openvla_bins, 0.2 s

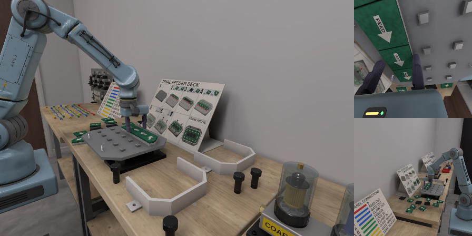R -186 42 720, -1 97 25, -76 15 -63, 60. Base. Camera 315, 2 -97 -26

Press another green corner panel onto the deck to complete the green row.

118 110 132 125 133 129 213 128 128 128
